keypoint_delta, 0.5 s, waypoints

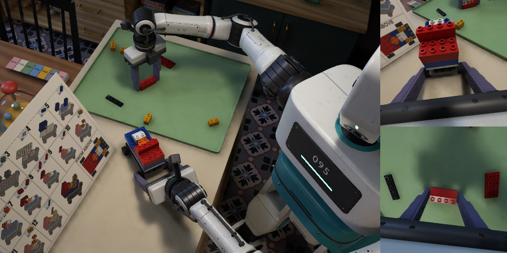R -87 1092 971, 0 100 0, 78 0 63, 70. L -48 1090 627, -39 64 66, 86 0 51, 89. Base. Camera 1110, 4 81 59, 100 -5 0

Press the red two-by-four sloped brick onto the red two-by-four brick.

R500480500512501509486501489 L500500500492500495509500505 B500500500
